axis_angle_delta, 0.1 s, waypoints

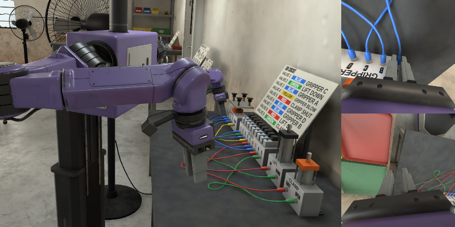R 427 -359 213, 14 14 -98, -70 72 0, 23. L 328 677 43, 27 12 -96, -39 92 0, 12. Base. Camera 555 -974 541, -29 91 -30, 95 32 5

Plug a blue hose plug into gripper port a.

right position: 0.0 -0.1 0.0; rotation: 0.19 -0.18 -0.97 0.3
left position: -0.2 -0.2 -0.1; rotation: -0.39 0.83 -0.40 0.3; gripper: 0.0
base: 0.0 0.0 0.0
